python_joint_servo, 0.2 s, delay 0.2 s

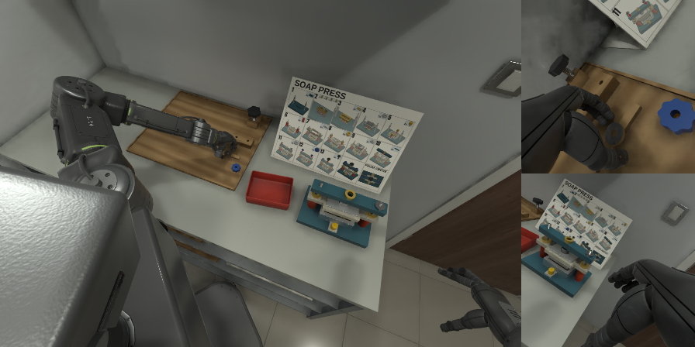R joints 62 54 -47 98 94 -69 -4, 542 -187 251, -10 26 -96, 72 68 12, 81, tips 13 -10 103, 18 89 104, 3 90 105, -11 90 102, -24 88 86. L joints 92 101 -129 113 31 -34 70, 371 494 27, 0 0 -100, -93 -37 0, 41, tips 12 -13 104, 19 -66 105, 5 -66 105, -8 -34 56, -18 -33 50. Torso joints 788. Base. Camera 187 -57 753, 29 47 -83, 88 -47 4
right.servo_j([1.078, 0.938, -0.827, 1.706, 1.648, -1.196, -0.076])
right.gripper.move(0.081)
right.move_thumb(0.013, -0.010, 0.103)
right.move_index(0.018, 0.089, 0.104)
right.move_middle(0.003, 0.090, 0.105)
right.move_ring(-0.011, 0.090, 0.102)
right.move_little(-0.024, 0.088, 0.086)
left.servo_j([1.614, 1.757, -2.246, 1.977, 0.537, -0.602, 1.224])
left.gripper.move(0.041)
left.move_thumb(0.012, -0.013, 0.104)
left.move_index(0.019, -0.066, 0.105)
left.move_middle(0.005, -0.066, 0.105)
left.move_ring(-0.008, -0.034, 0.056)
left.move_little(-0.018, -0.033, 0.050)
torso.move(0.788)
base.move(0.000, 0.000, 0.000)

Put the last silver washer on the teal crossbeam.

left.servo_j([1.615, 1.745, -2.259, 1.969, 0.522, -0.597, 1.247])
left.gripper.move(0.018)
left.move_thumb(0.012, -0.025, 0.104)
left.move_index(0.019, -0.053, 0.105)
left.move_middle(0.005, -0.053, 0.105)
left.move_ring(-0.009, -0.034, 0.055)
